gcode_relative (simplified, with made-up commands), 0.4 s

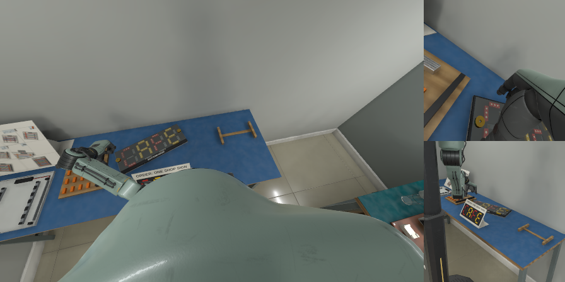R 581 460 122, 1 1 -100, 100 -9 1, 82, tips 19 -13 148, 19 124 149, 8 52 89, -13 49 79. Base. Camera 96 -18 863, 50 -14 -86, -26 -96 0

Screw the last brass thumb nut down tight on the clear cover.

G91 G1 X-45.6 Y31.4 Z54.0 A-0.1 B0.3 C7.3 S81.8
